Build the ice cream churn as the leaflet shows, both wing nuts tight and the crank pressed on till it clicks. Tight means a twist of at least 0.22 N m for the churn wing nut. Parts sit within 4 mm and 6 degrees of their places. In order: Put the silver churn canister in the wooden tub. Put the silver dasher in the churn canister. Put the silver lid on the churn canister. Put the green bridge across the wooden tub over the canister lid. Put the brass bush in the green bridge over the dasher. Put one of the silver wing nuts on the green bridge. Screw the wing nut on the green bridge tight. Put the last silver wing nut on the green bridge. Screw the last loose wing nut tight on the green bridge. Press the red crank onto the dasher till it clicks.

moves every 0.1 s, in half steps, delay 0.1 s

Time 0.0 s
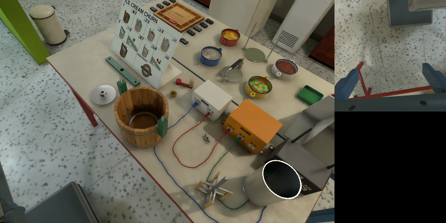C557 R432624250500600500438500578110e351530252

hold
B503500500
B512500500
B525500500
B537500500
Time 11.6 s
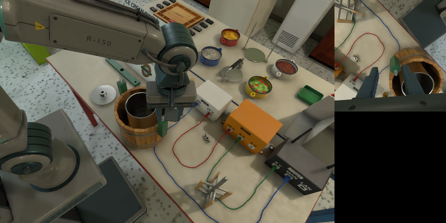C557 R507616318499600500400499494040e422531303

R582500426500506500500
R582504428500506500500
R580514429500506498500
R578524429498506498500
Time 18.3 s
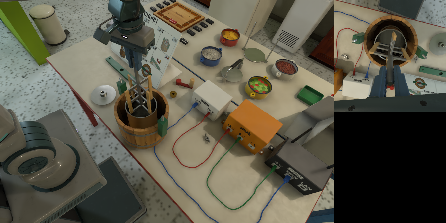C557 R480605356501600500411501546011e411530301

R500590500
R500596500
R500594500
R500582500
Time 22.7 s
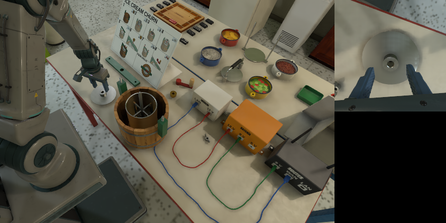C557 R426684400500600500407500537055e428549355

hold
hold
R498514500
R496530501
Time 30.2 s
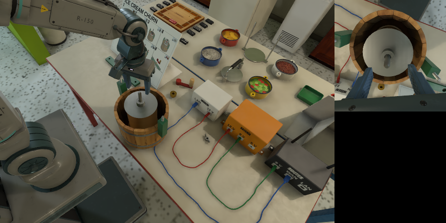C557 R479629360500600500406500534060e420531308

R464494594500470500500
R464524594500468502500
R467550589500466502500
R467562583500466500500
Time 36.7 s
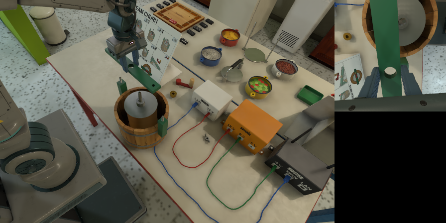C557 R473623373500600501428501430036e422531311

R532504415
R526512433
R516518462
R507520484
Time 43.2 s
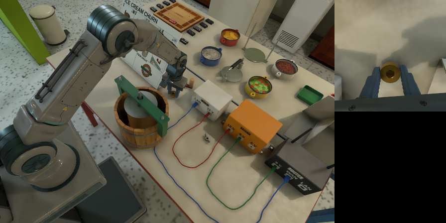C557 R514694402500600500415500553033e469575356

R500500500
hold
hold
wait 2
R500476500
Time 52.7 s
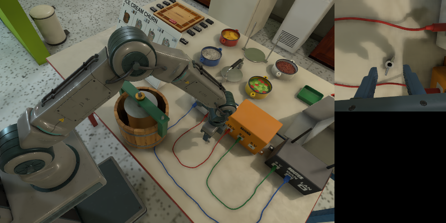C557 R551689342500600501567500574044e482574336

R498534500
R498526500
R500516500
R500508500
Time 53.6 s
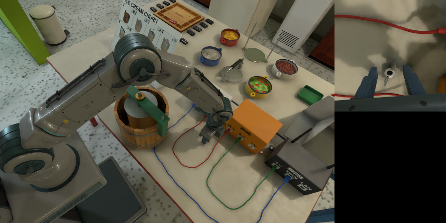C557 R551696342500600500565500576044e485578336

hold
hold
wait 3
R498478498
R491454498500496500500
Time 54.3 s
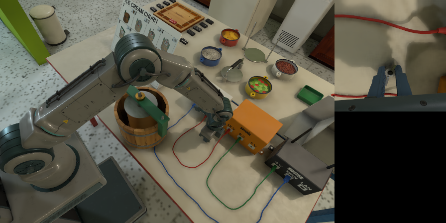C557 R551696342500600500565500576016e485578336

R475434497500486500500
R458424495500476500500
R447416493500472500500
R445414492500470502500
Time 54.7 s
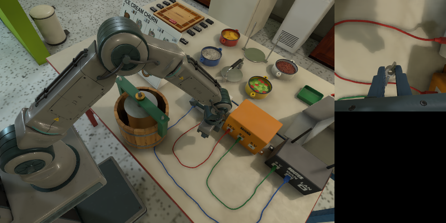C557 R545681341501600501556499583016e478567334

R445416492498470502500
R443416492498470502500
R443416494500468500500
R445416492500468500500
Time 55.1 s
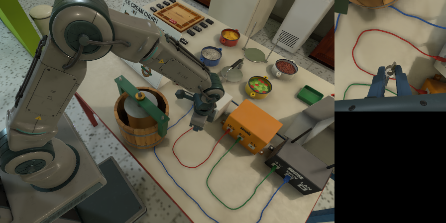C557 R534665340500600500538500592016e465552328

R445416492498470502500
R445416494498470502500
R445416494500470500500
R443418492500470500500
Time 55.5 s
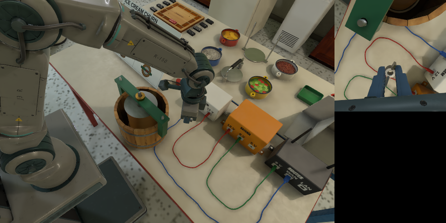C557 R521644338500600500513500599016e449540320

R437426492498470502500
R432440491498472502500
R437472492500476502500
R445504492500482500500
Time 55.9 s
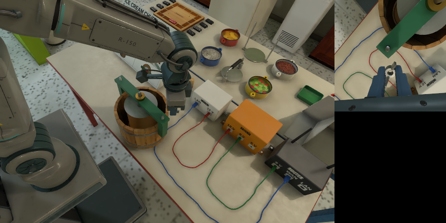C557 R507630336501600500491500600016e433533311

R467520497498490500500
R485520499
R498512498
hold
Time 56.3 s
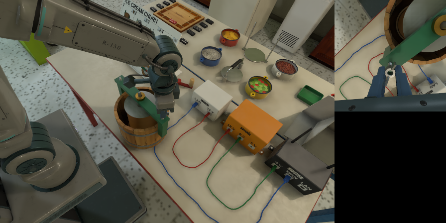C557 R501633335500600500484500599016e427532309

R500500500
hold
hold
R500504500502498502500
R502506500502496502500
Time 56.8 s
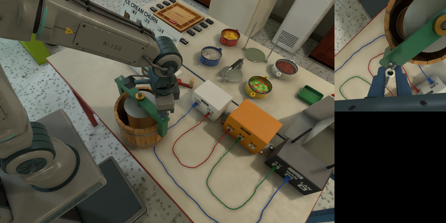C557 R501633335500600500484500599016e427532309

R502508500
R500508502
R498508500
R500508500
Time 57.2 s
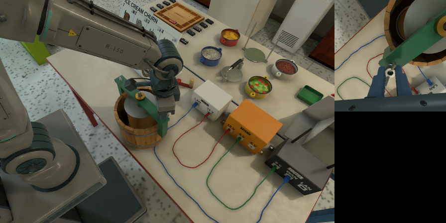C557 R501635335500600501483499599016e429532309

R500510500
R500510500
R500508500
R500508500
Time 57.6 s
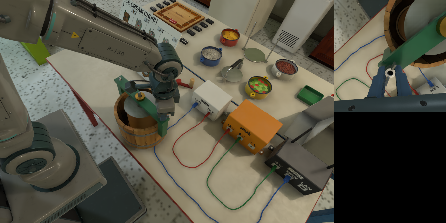C557 R501637335500600501483499599016e430532310

hold
hold
R500500500
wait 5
R500502500500546500500
R500502502502592500500
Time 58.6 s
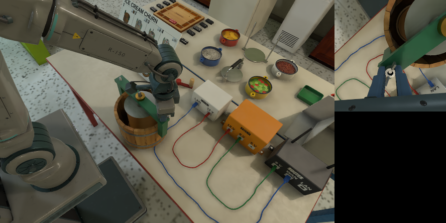C557 R501638335500600500483500599016e430532310

R500502502502610500500
R500502502500604500538
R500496500500566500500
R500492500500524500500
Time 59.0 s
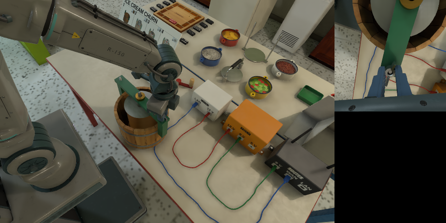C557 R501638335500600501545499589016e430532311

R498490498
R496492499
R498494490
R501498477
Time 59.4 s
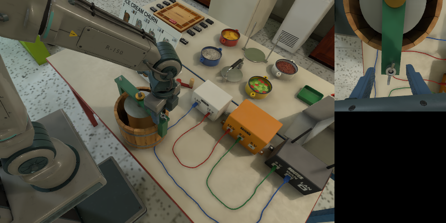C557 R501637335500600500562500579054e429532310

R507500459
R509500451500498500500
R494500454
R472502467500498500500
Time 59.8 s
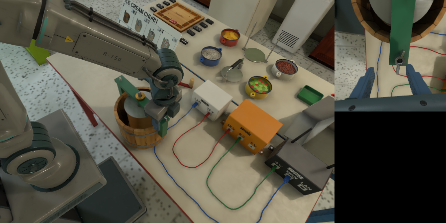C557 R502636327500600500561500579054e428532308

R455500490500496500500
R447500512
R456500534500496500500
R474502549
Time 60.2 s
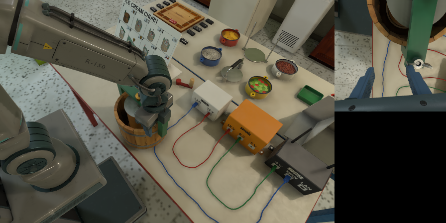C557 R494636324500600501560499580054e421530304

R503500549
R531500536500498500500
R548500514500496500500
R555500490500496500500
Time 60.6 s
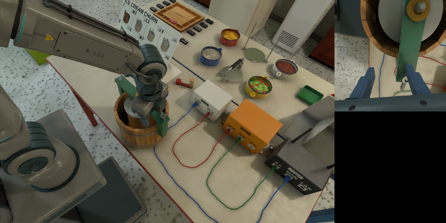C557 R493636333500600500559500581054e423531306

R545500465500496500500
R528500451
R497500451502498500500
R471500463
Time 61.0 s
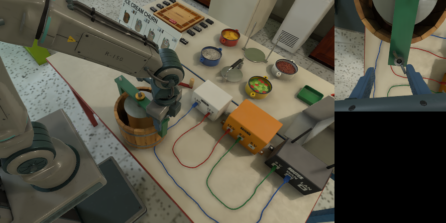C557 R503637328500600500556500583054e429532309

R453500484500498500500
R446500508498496500500
R454502533
R472502547500496500500
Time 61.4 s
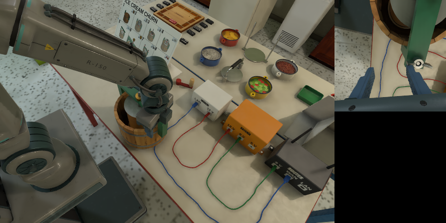C557 R495637324501600501555499584054e422531304

R500500547
R527500537500498502500
R547500516500496502500
R556500494
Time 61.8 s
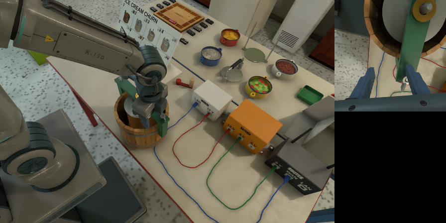C557 R493637332500600500554500584054e423531306

R548500469500498500500
R533500454500498498500
R502500452500496500500
R473500461
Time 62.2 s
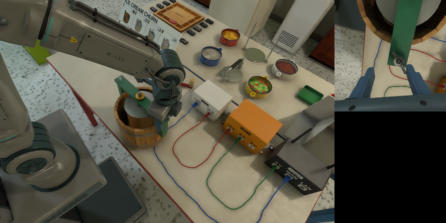C557 R503637328500600500551500586054e429532309

R453500482500498500500
R446500504500498500500
R453500529500496500500
R469502546
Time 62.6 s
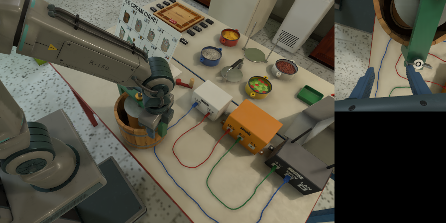C557 R495637323500600501550499587054e423531305

R498500548500496500500
R523500540
R545500519
R556500496500496500500
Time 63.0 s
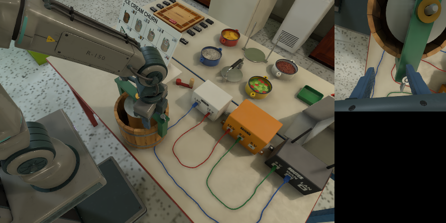C557 R494637332500600500548500588054e423531306

R551500470
R535502455
R504502452500498500500
R477500460500496500500
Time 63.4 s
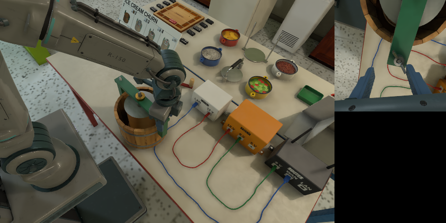C557 R503637329500600500546500589054e430532309

R454500480
R445500500500498500500
R451500527
R467500544500498500500
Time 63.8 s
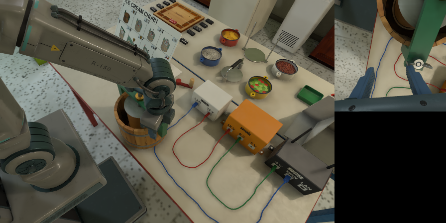C557 R496637323500600501544499590054e423531305

R494500548
R519500541
R532500526
R535500509
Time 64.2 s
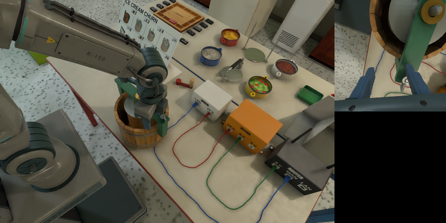C557 R494637332500600500544500590054e423531306

R533502493
R530502489
R519506504
R508510519
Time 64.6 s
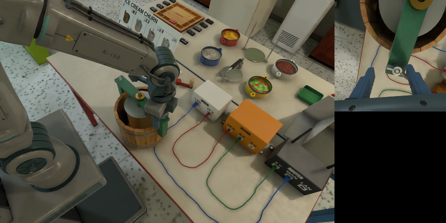C557 R500638332500600501543499590054e429532309

R500508518
hold
hold
hold
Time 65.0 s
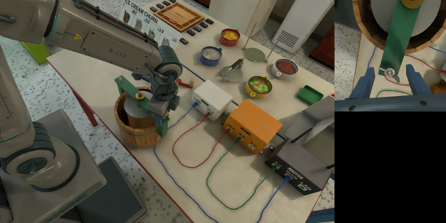C557 R501639335500600501544499590054e430533311

R500498500498500500460
R500498498498500500460
R500500498500500500460
R500502500500502500483
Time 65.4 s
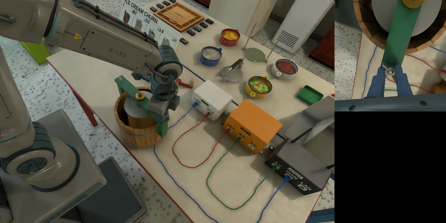C557 R501639335500600500544500590017e430533311

R500502500500514500500
R500502500500530500500
R500502500500552500500
R500502500500568500500
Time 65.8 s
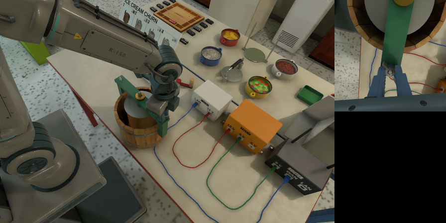C557 R501639335500600500557500582016e430532311

R500502500500572500500
R500502500500570500500
R500502500500560500500
R500502500500548500500
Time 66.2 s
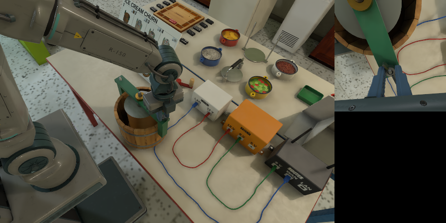C557 R501639335500600500590500544016e430533312

R500502500500528500500
R500502500500512500500
hold
hold
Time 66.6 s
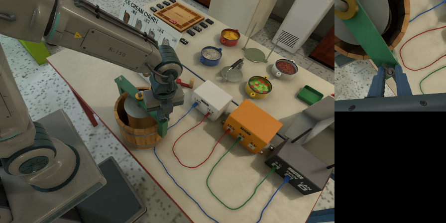C557 R501639335500600500596500529016e430533312

R500500500500502500540
R500496500500502500540
R500476502500502500540
R501456512500502500540
R508450545500496498540
R516460578502490498540
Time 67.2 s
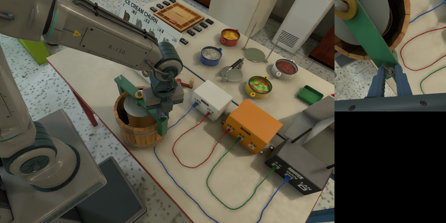C557 R501637336499600499596501529017e429532311

R515484601500486500523
R512498608500486500500
R510500606500486500500
R510500606500484500500
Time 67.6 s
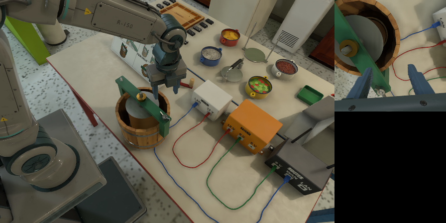C557 R503631356500600500593500537060e433534318

R504500608500484500500
R495500606502484500500
R480500603502484500500
R467504598500484500500
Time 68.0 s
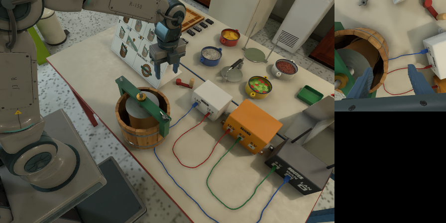C557 R504631376500600499589501546060e438539329

R452520587500484500500
R444538572502486498500
R443562546502486500500
R444580523500484500500
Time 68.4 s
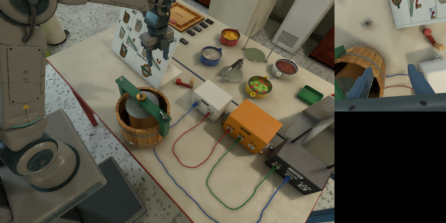C557 R493636398500600500582500558060e438542338

R444590508500484500500
R446590504502484500500
R446590504500484500500
R448590504500484500500
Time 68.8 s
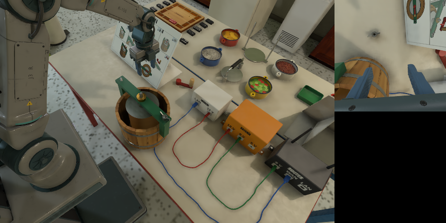C557 R481654401500600500574500567060e437544343

R446590504500486500500
R449588503500486500500
R458580503500488500500
R470568503502492502500
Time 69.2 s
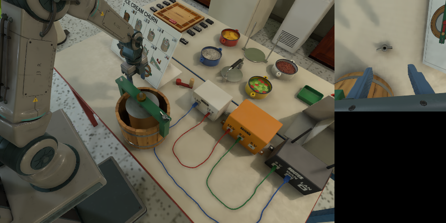C557 R470674402500600499566500575060e438550351

R482548500502496502500
R493530497500498500500
hold
R500502502
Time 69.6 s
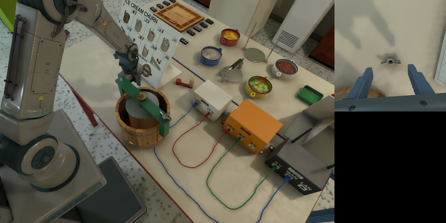C557 R465685402500600500563500577060e439554357

R502500500
hold
hold
hold
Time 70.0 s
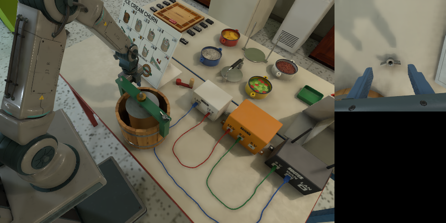C557 R465686402500600500563500577060e439555357

R500514500500498500500
R502530500
R502540500500498500500
R502538500
